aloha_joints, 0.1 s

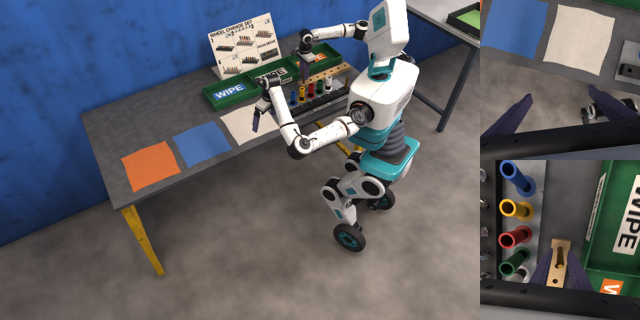R joints 100 23 -95 74 -81 92 -17, 543 -123 892, 0 0 -100, 93 -38 0, 33. L joints 120 77 -89 106 -81 107 -149, 414 410 1019, 21 0 -98, 0 -100 0, 128. Torso joints 262. Base. Camera -424 1416 2264, 47 -46 -76, -76 -64 -8
[2.089, 1.340, -1.546, 1.847, -1.408, 1.863, -2.607, 1.00, 1.751, 0.400, -1.653, 1.295, -1.410, 1.607, -0.294, 0.26, 0.262, 0.000, 0.000, 0.000]

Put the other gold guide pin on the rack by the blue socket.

[2.089, 1.340, -1.546, 1.847, -1.408, 1.863, -2.607, 1.00, 1.751, 0.400, -1.653, 1.295, -1.410, 1.607, -0.294, 0.02, 0.262, 0.000, 0.000, 0.000]
